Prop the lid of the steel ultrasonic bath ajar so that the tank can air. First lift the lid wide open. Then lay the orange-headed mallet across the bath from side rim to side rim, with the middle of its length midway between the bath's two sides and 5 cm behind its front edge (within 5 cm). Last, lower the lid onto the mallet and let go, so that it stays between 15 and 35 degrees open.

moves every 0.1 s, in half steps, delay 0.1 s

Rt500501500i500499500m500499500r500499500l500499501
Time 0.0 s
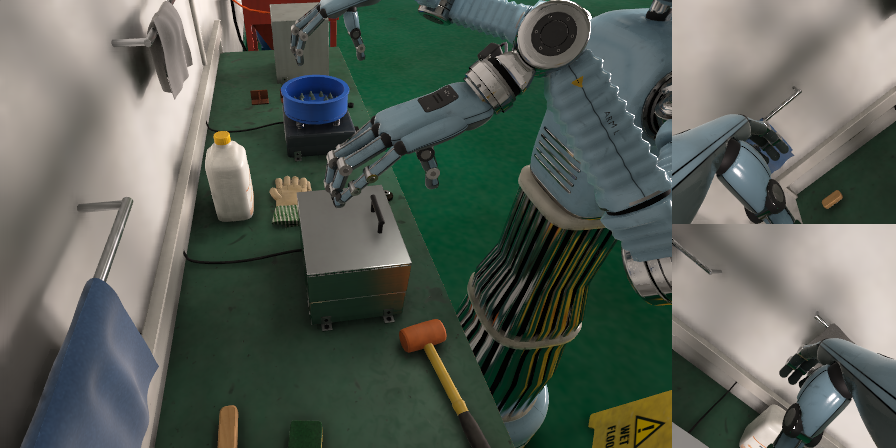C542 R498580475500600500401500485108t516523626i525655627m507655627r489656622l472656603e568570540 L518583363500600500599500515108t516477626i525345627m506345627r489344622l472344603e599584329

R503502498t500508502i500488500m500488500r500488500l501493503
R507506495500500503500t500510502l500491503
R511512492498500504500t500511500i500488500m500488500r500488500l500490501
R518520487496498508500t500511500i500488500m500488500r500488500l500489500
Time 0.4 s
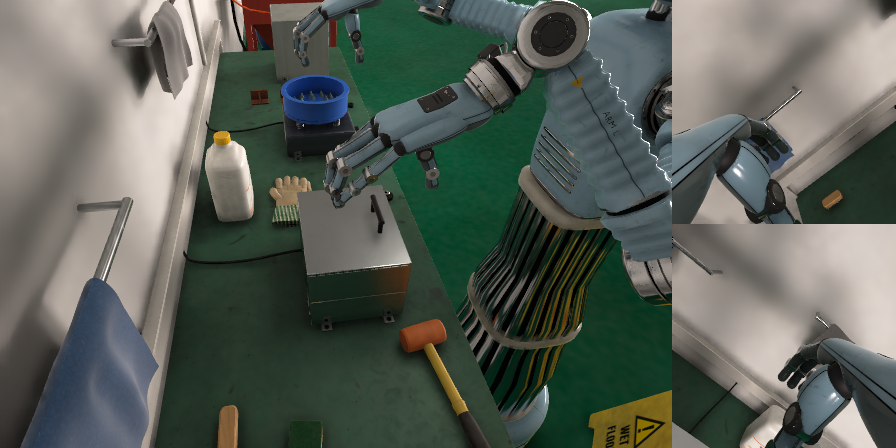C542 R498581474499600500401499485100t516529628i525646627m506646627r489646623l473649607e568570540 L518583363500600500599500515108t516477626i525345627m506345627r489344622l472344603e599584329

R523528481495498511500t500511499i500488500m500488500r500488500l500489500
R530538477494498512500t500507500i500488500m500488500r500488500l500489500 L503498500
R535548470492498513500t500505499i500495500m500495500r500495500l500491499
R539554465491498516500t500504499i500495500m500495500r500495500l500496499
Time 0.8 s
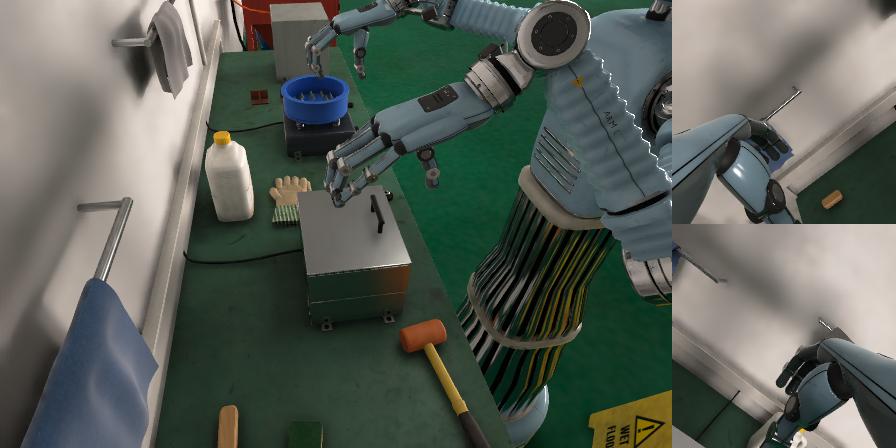C542 R504588469490599495402489484073t516541628i525630627m506630627r489631622l473633607e571575543 L518582363500600500599500515108t516477626i525345627m506345627r489344622l472344603e599584329

R545562464491498518500t500508500i500496500m500496500r500496500l500497500
R550566460489498520500t500501500i500498500m500499500 L500500500
R550568460489496520500t500508501i500494500m500497500
R545568464491496518500t500504500i500499500m500499500
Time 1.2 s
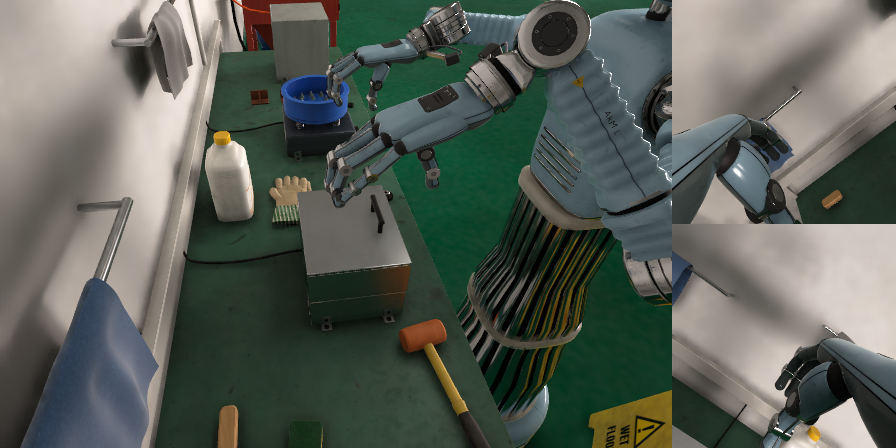C542 R512600462477597489404476484064t516547628i525626627m506627627r489627622l473629606e574586545 L518583363500600500599500515108t516477626i525345627m506345627r489344622l472344603e599584329

R538554466493496515500t500504500e516590484
R523530477496496508500t500502499e522612468
R511516488496498505500t500501500i500499500m500499500e534630452
R510508483496496505500t500508500i500494500m500496500e551662413
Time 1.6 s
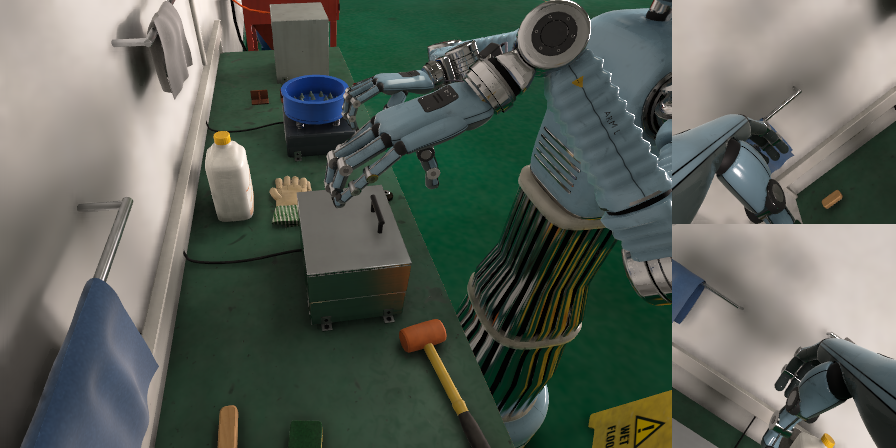C542 R519611454467593483408464483058t516551628i525625627m506626627r489626622l473629606e578606541 L518583363500600500599500515108t516477626i525345627m506345627r489344622l472344603e599584329

R509508489499498506500t500501500i500499500m500499500e578682363
R505516507500504503500t500501500i500502500m500501500e594658344
R502516510e582602365
R502510506e560558390
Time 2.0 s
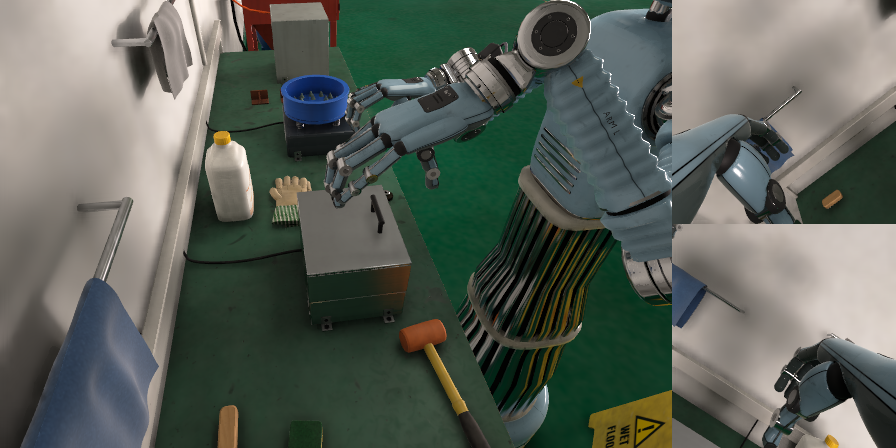C542 R521614453465592481409462484054t516553628i525624627m506625627r489626622l473629606e593641516 L518583363500600500599500515108t516477626i525345627m506345627r489344622l472344603e599584329

R501506502501502502500e537530428
R500504500e515512470
hold
hold
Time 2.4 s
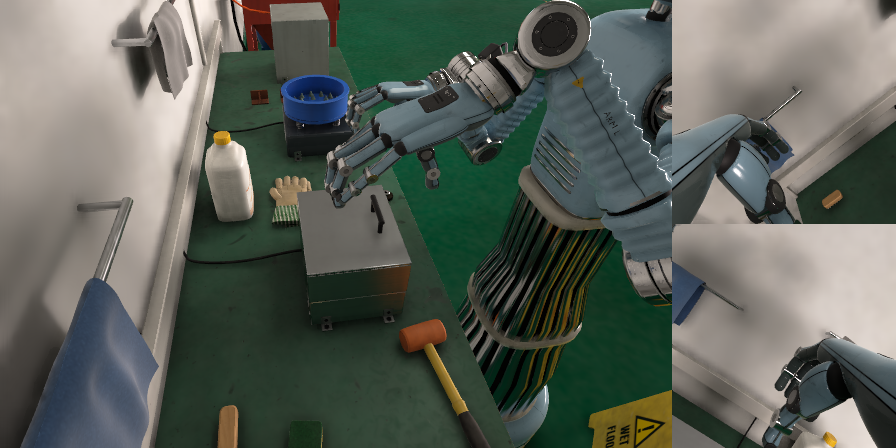C542 R521615454464591481409461484056t516553628i525625627m506625627r489626622l473629606e601649500 L518583363500600500599500515108t516477626i525345627m506345627r489344622l472344603e599584329

hold
hold
R502508496
R504518495498500504500
R509532491496500508500
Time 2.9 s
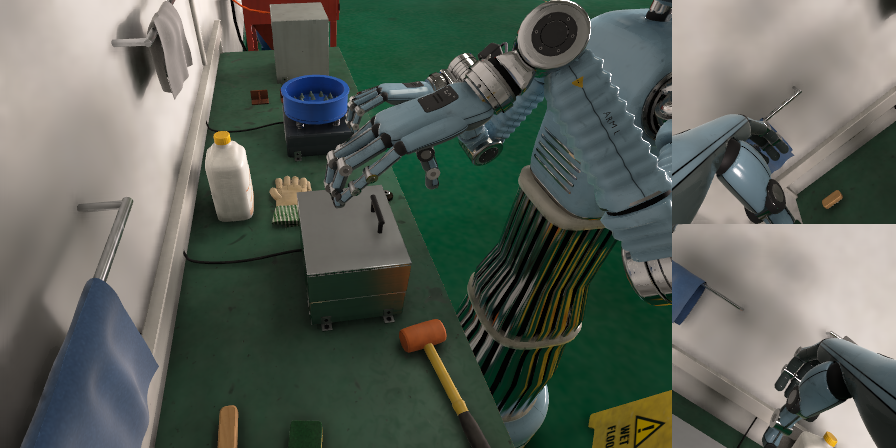C542 R521616453463591481410460484056t516553628i525625627m506625627r489626622l473629606e602650500 L518583363500600500599500515108t516477626i525345627m506345627r489344622l472344603e599584329

R515546487494498509500
R520558483494498512500e592516526
R522566482493498515500e600510528
R525570480491498516500e601504522
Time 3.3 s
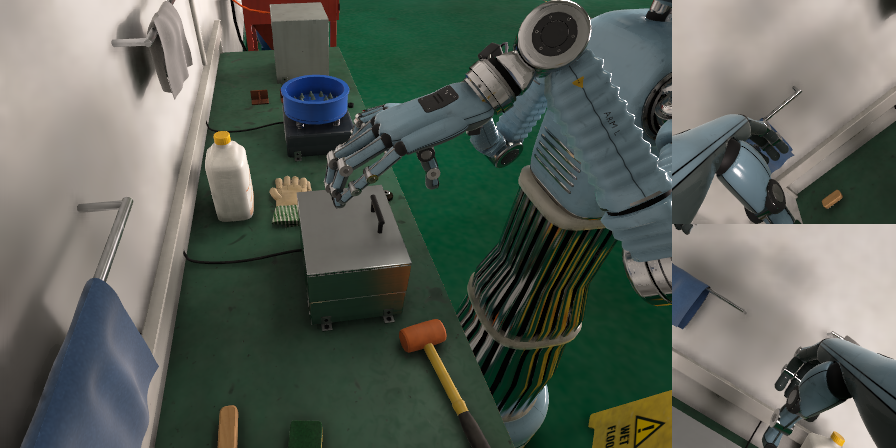C542 R524626450456587478413453485056t516553628i525625627m506625627r489626622l473629606e618653503 L518583363500600500599500515108t516477626i525345627m506345627r489344622l472344603e599584329

R528570481491498516500e598500512
R530570479493498515500e588496507
R530566479492498513500e574494502
R526558482492498513500e563494493
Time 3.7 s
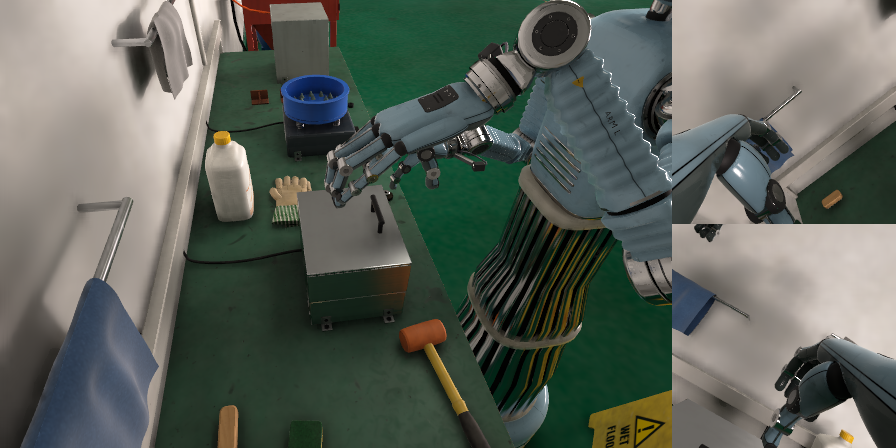C542 R529641445447580473419442487056t516553628i525625627m506625627r489626622l473629607e639654505 L518583363500600500599500515108t516477626i525345627m506345627r489344622l472344603e599584329

R524550486492496510500e559494476
R516534489495498506500e545494471
R510520493498500504500e526496477
R504510495e509500489
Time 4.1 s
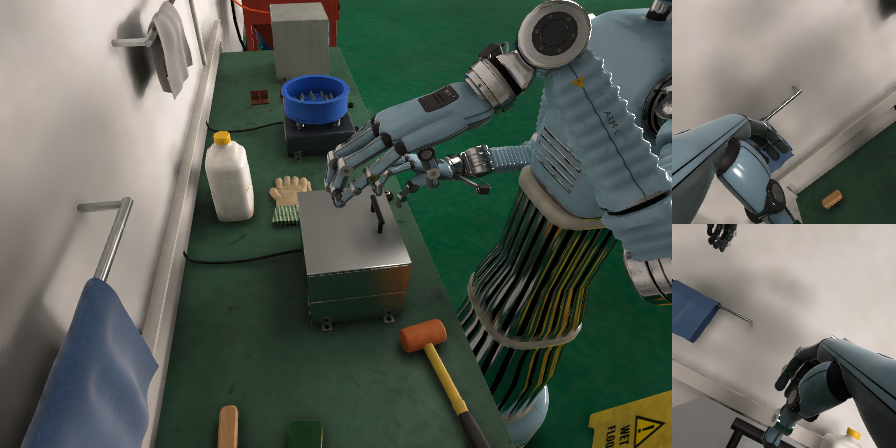C542 R533650442442575468424436489056t516553628i525625627m506625627r489626622l473629607e651652500 L518582363500600500599500515108t516477626i525345627m506345627r489344622l472344603e599584329

R500504500e502500499
Re498500501
hold
hold
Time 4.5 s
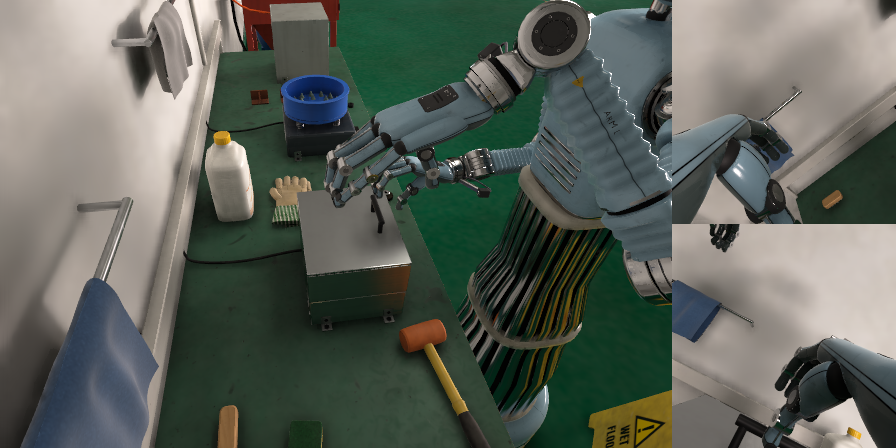C542 R534651442441575468424436489056t516553628i525625627m506625627r489626622l473629607e653652499 L518583363500600500599500515108t516477626i525345627m506345627r489344622l472344603e599584329

hold
Re489500520
Re475500542
Re466498553
Re458496559
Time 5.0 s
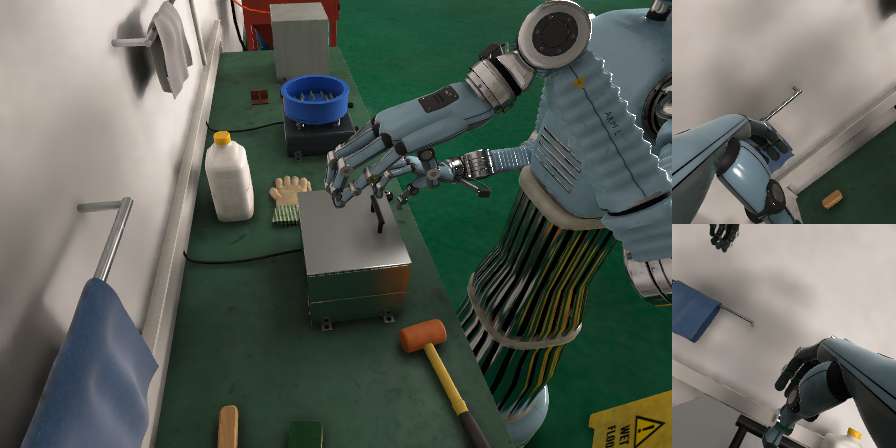C542 R534651441441575469424436489056t516553628i525625627m506625627r489626622l473629607e650652503 L518583363500600500599500515108t516477626i525345627m506345627r489344622l472344603e599584329

Re450492562
R500502500t500509499i500489500m500489500r500489500l500490500e457492550
R500504500500498503500t500503500i500497500m500499500r500494500l500494500e482496523
R497508500499498506500i500497500m500497500r500497500l500498500
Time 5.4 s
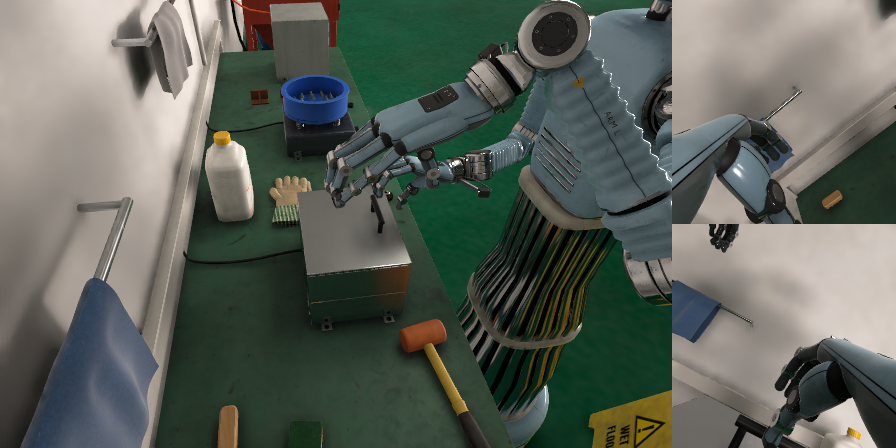C542 R534651442441575469424436489053t516554628i525623627m506624627r489624622l473627607e641651515 L518583363500600500599500515108t516477626i525345627m506345627r489344622l472344603e599584329

R496516501499500506500t500504499i500496500m500495500r500496500l500496500
R492522499499500508500t500503499i500495500m500495500
R489526498499500508500t500504499i500495500m500495500l500496500e519506465
R489526498499500508500t500502500m500499500l500498500e502504479
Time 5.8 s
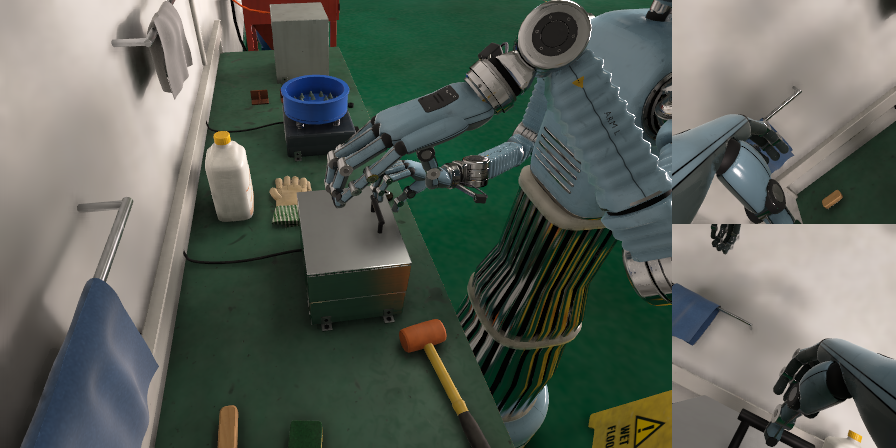C542 R533654441439572468427433489043t516559627i525618627m506618627r489618622l473621607e644652511 L518583363500600500599500515108t516477626i525345627m506345627r489344622l472344603e599584329

R487524499498500511500t500508499i500494499m500496499e490504490
R486524498498500511500t500503500i500498500m500499500e479504498
R485522496499500508500t500507499i500496499m500497499
R486516498499500508500t500498500i500503500m500501500
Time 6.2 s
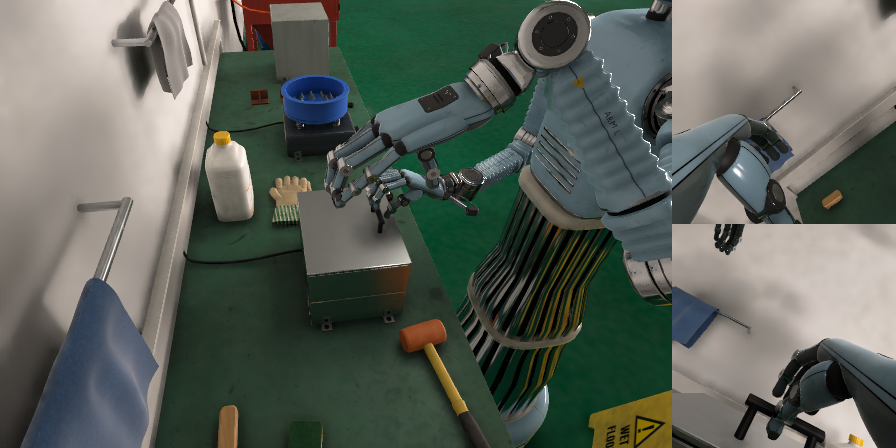C542 R529660441432566467433426490030t516566627i525611627m506614627r489615622l472618607e643653508 L518583363500600500599500515108t516477626i525345627m506345627r489344622l472344603e599584329

R490510500
R496504501500500503500i500503501
hold
R500500500t500499500
